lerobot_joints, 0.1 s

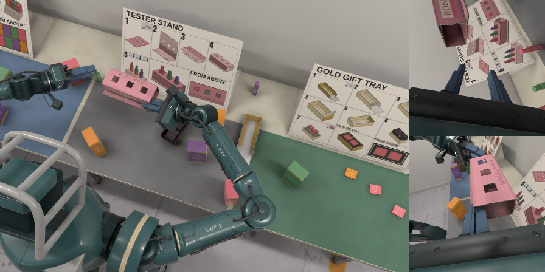R joints 81 54 -78 107 -47 46 -54, 451 -55 269, 3 91 -42, 100 -3 1, 1. L joints 98 74 -107 126 40 -14 120, 498 167 253, 71 -63 -31, 1 44 -90, 44. Torso joints 377. Base. Camera 10 -414 1445, 33 13 -94, 36 -93 0
{"right_j1.pos": 81.4, "right_j2.pos": 54.1, "right_j3.pos": -78.4, "right_j4.pos": 107.3, "right_j5.pos": -46.6, "right_j6.pos": 46.0, "right_j7.pos": -53.8, "right_grip.pos": 1, "left_j1.pos": 98.5, "left_j2.pos": 74.1, "left_j3.pos": -106.9, "left_j4.pos": 126.5, "left_j5.pos": 40.0, "left_j6.pos": -14.0, "left_j7.pos": 119.7, "left_grip.pos": 40, "t1.pos": 376.8, "forward.pos": 0.0, "left.pos": 0.0, "turn_left.pos": 0.0}

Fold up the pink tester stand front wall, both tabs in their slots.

{"right_j1.pos": 81.3, "right_j2.pos": 53.9, "right_j3.pos": -81.1, "right_j4.pos": 111.1, "right_j5.pos": -51.2, "right_j6.pos": 39.6, "right_j7.pos": -49.2, "right_grip.pos": 0, "left_j1.pos": 103.2, "left_j2.pos": 72.4, "left_j3.pos": -109.2, "left_j4.pos": 126.7, "left_j5.pos": 44.1, "left_j6.pos": -23.5, "left_j7.pos": 115.0, "left_grip.pos": 40, "t1.pos": 376.7, "forward.pos": 0.0, "left.pos": -0.2, "turn_left.pos": 0.0}
